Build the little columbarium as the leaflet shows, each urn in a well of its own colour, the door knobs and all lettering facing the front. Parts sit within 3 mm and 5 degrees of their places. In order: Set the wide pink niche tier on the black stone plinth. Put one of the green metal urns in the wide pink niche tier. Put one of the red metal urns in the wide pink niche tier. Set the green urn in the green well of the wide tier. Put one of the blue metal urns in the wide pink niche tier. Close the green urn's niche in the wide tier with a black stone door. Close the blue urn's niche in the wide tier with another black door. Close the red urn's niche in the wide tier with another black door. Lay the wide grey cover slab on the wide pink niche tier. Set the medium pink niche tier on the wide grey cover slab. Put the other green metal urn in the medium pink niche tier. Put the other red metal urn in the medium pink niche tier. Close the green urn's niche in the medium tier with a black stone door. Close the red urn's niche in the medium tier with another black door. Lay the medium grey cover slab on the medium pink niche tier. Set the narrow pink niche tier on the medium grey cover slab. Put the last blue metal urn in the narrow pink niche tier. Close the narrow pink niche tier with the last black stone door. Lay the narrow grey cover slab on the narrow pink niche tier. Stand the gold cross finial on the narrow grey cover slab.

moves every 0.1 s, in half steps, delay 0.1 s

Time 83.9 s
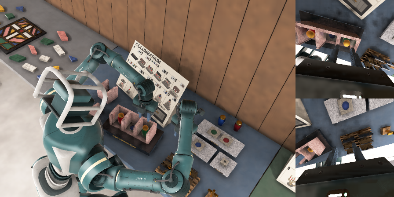C549 R549779434500600500570500429045e534742363 L507785469501600500588499453036e453731520

L445490559500482502500
L443496559500482500500
L443496557500482500500
L445494555502482502503
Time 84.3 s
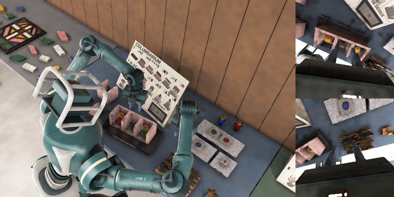C549 R549779434500600500570500429045e534742363 L494783481501600499593499464036e440728531

L445494555502482502500e434500534
L445494553500482502504
L445494553500482500500
L445494555500482500504
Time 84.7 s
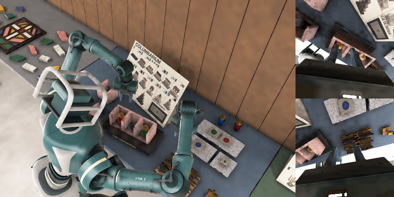C549 R549779434500600500570500429045e534742363 L482781493500600499597500478040e425729540

L443496555500482502500e428514526
L445496553502480502500
L443494557502480502500
L445494561500482500500
